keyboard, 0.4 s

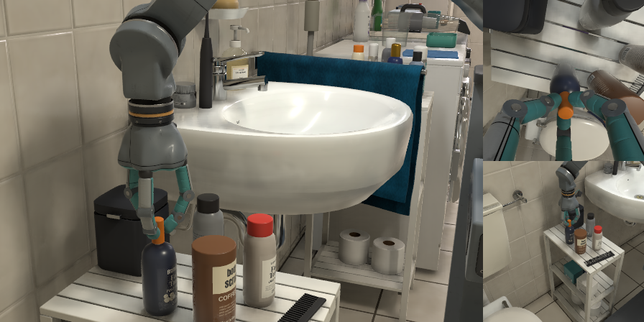R -118 332 753, 0 100 0, 80 0 -60, 12, tips 0 -11 146, 13 8 146, -13 8 146. Camera 1125, 0 30 95, 100 -1 0

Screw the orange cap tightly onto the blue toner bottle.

> d1 f5 w1 e25 x12 thumb -1 9 -6 index -10 -7 -9 middle 10 -6 -10
